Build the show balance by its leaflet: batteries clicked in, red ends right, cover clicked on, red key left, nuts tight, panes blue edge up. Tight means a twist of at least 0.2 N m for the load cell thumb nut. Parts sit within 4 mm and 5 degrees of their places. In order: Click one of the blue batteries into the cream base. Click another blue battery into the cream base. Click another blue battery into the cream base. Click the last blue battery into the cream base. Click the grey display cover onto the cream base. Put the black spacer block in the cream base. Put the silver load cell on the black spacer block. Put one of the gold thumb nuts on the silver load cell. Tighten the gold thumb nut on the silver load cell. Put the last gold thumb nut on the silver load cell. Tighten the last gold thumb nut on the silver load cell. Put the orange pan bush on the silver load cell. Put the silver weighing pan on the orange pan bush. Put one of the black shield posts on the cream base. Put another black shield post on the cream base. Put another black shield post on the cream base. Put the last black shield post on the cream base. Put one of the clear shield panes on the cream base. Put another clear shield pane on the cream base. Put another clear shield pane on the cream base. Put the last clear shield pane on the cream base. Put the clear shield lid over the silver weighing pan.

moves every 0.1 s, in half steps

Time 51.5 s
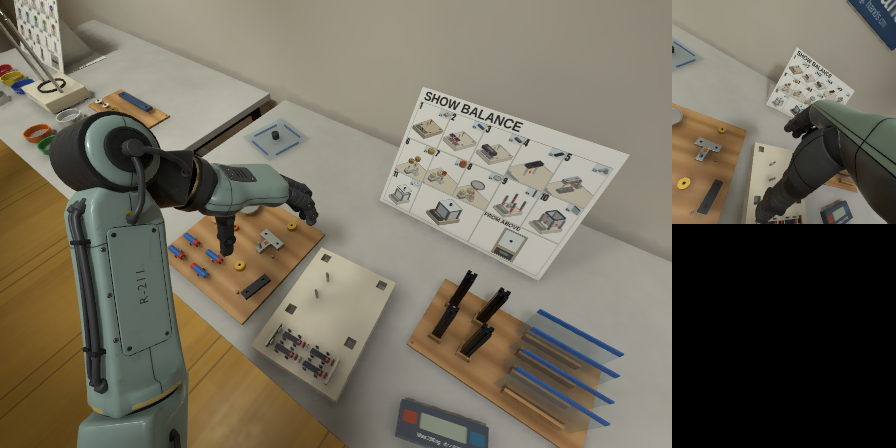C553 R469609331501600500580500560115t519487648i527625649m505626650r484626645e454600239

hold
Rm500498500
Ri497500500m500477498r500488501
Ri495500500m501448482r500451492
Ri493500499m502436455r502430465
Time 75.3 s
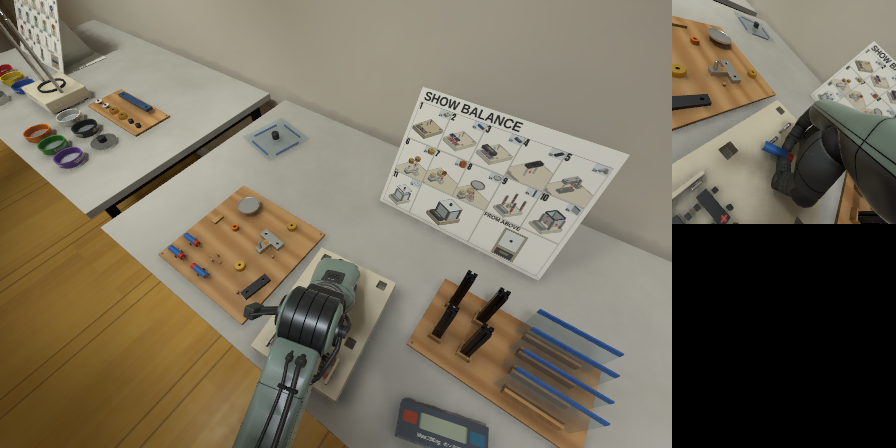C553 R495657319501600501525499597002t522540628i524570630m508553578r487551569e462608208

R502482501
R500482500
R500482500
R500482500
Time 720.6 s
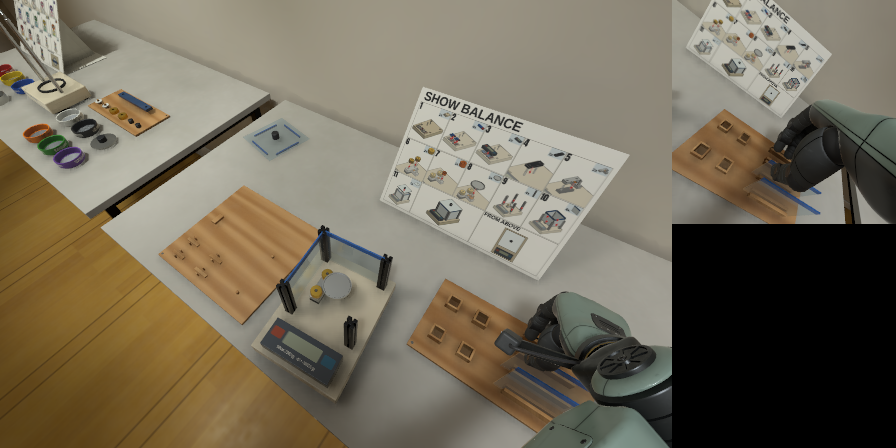C553 R577629286500600500559500581018t520538648i531574650m508574650r487548579e489576215

R560512469
R552514474
R539516480
R522516488
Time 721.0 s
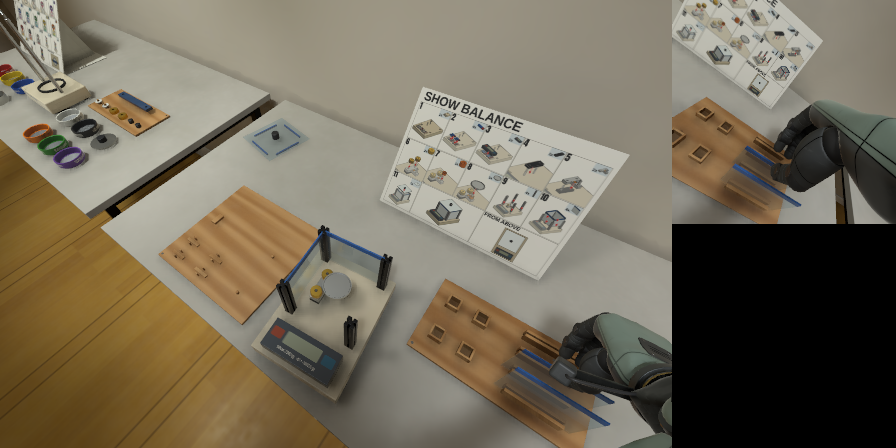C553 R588633281500600500559500581018t520538648i531574650m508574650r487548579e497573216

R508516495
R501510498
hold
hold
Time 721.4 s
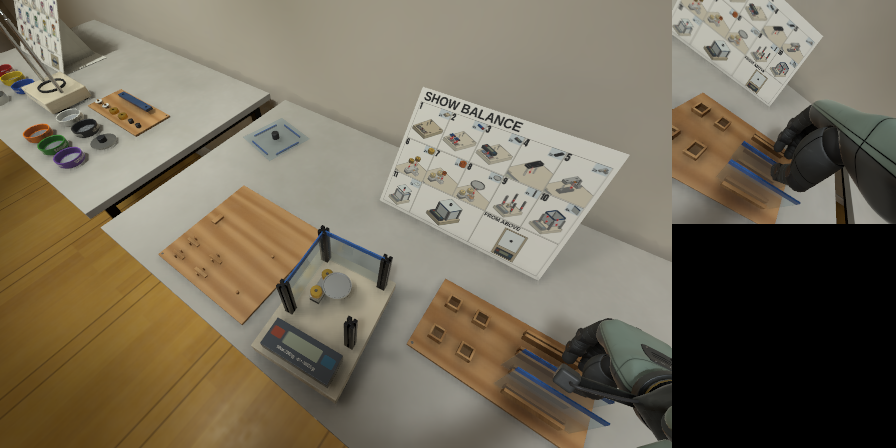C553 R589635280500600500559500581018t520538648i531574650m508574650r487548579e498572216

hold
R499502502
R501504503
R502506504
R502508504
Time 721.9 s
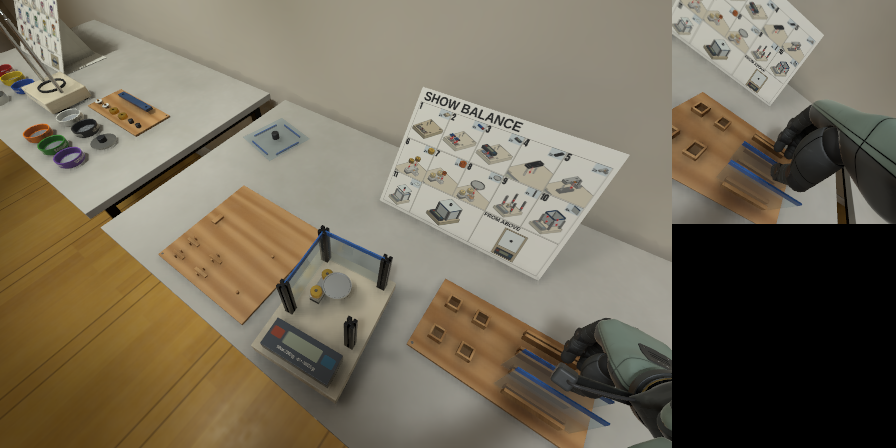C553 R590636281500600500559500581018t520538648i531574650m508574650r487548579e498572216

R502508504
R502510504
R501510503
R499510502
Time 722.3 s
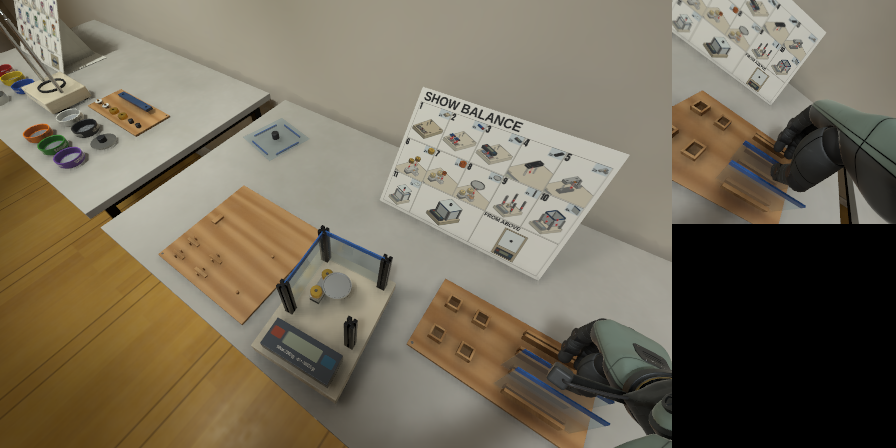C553 R590638281500600500559500581018t520538648i531574650m508574650r487548579e499572217

R500512500
R500512500
R500510500
R500510500
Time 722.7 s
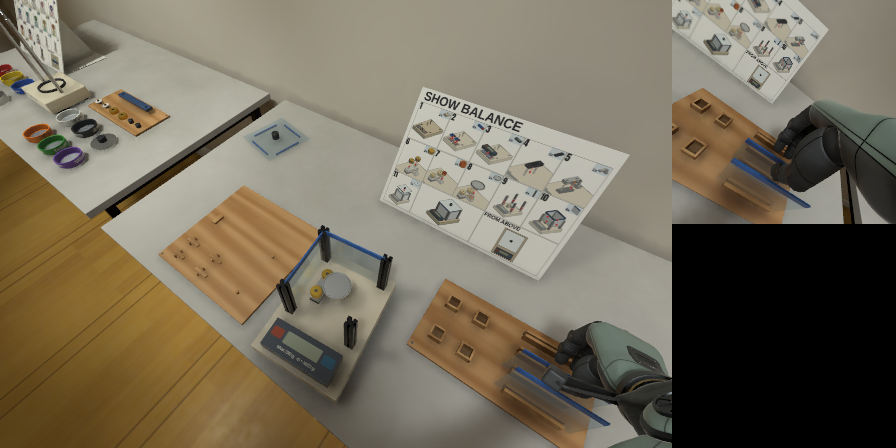C553 R590641281500600500559500581018t520538648i531574650m508574650r487548579e499571217

R500512500
R500510500
R500508500
R500506500
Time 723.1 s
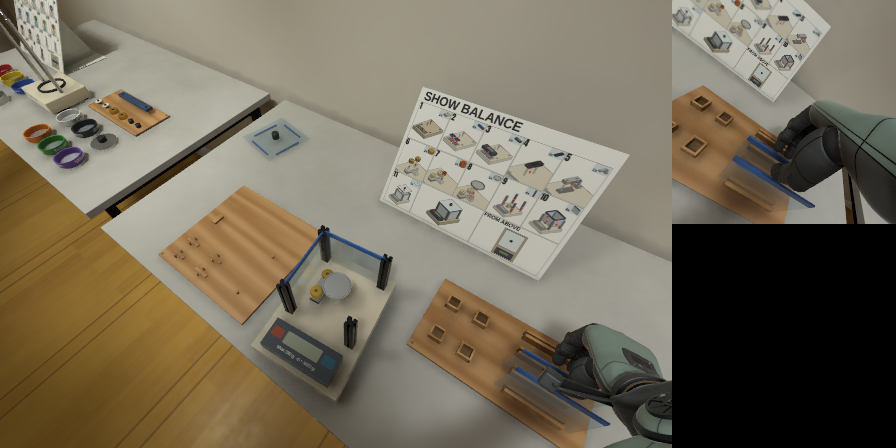C553 R590643281500600500559500581018t520538648i531574650m508574650r487548579e499571217

hold
hold
Rt500499500i500499500
Rt500503500i500496500m500496500
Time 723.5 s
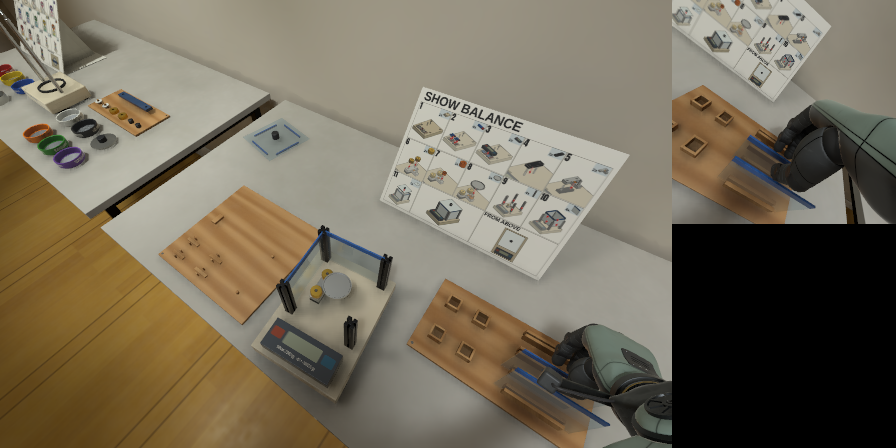C553 R590643281500600500559500581018t520537648i531574650m508574650r487548579e500571217

Ri500495500
Rt500504500i499495500m500495500
Rt499503500i499495500m500495500
Rt499503500i500495500m500495500
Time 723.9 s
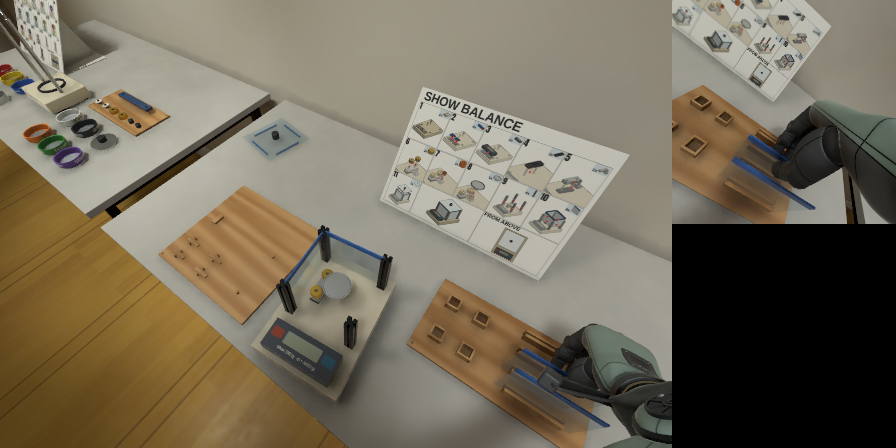C553 R590643281500600500559500581007t520542648i530567650m508568650r487548579e500571217

Rt500503500i500494500m500495500
Rt500503500i500495500m500495500
Rt500504500
Rt500501499m500500499
Rt501509497i499495498m500497498r500500498
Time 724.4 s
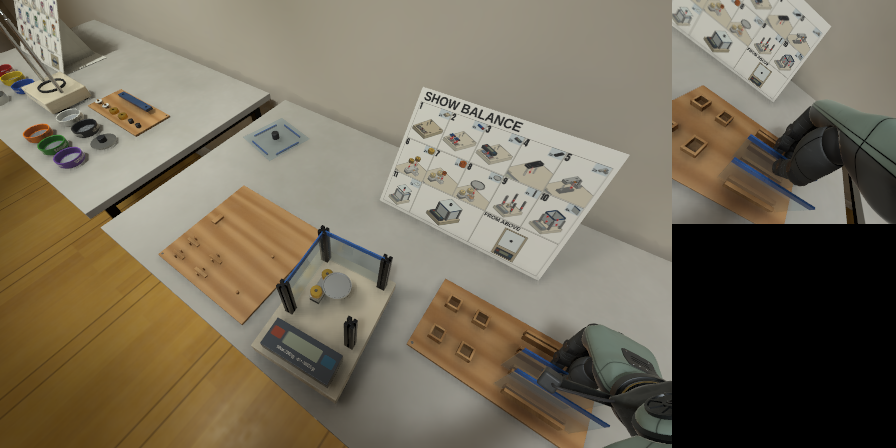C553 R590643281500600500559500581001t519544648i531563651m508564650r487548579e500571217

Rt502515494i498492496m500494496r500500496
Rt502518494i498491496m499492496
Rr500500496
Rm499493497r500500497
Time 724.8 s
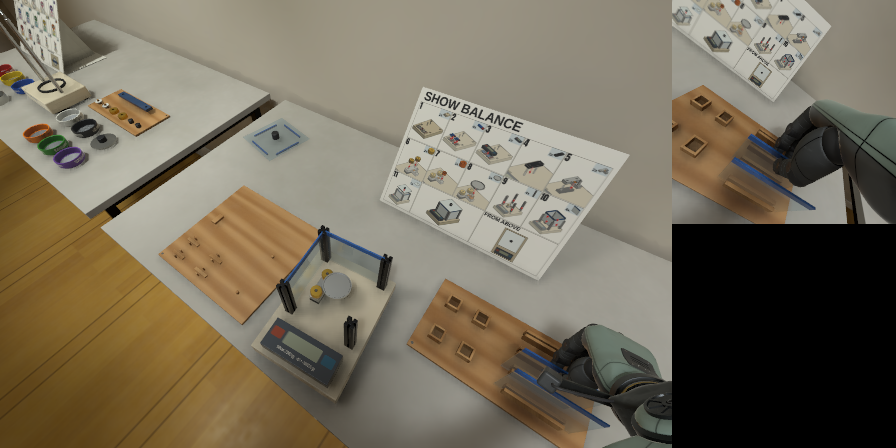C553 R590643281500600500559500581000t519546648i531562650m507563649r487548574e499571217

Ri497491496r500500497
Rr500501497
hold
Rr500501497
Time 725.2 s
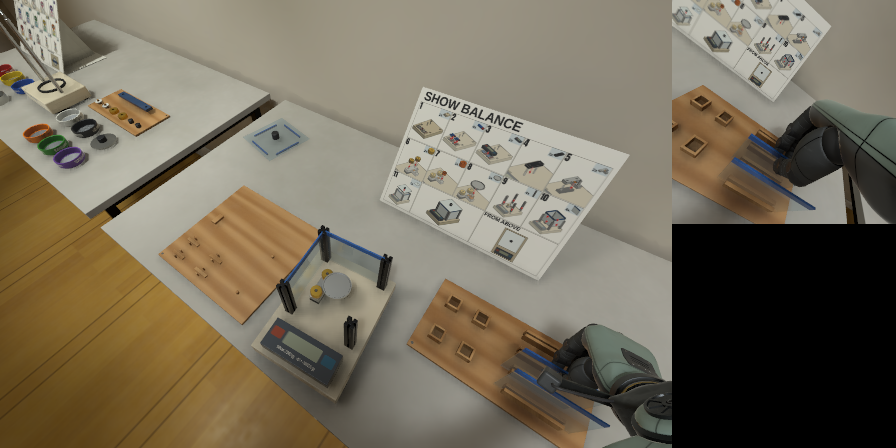C553 R590643281501600500559500581000t519546648i530562650m508563649r487549571e499571217

hold
Rr500501498
hold
Rr500502499
hold
R500498500
R500494500
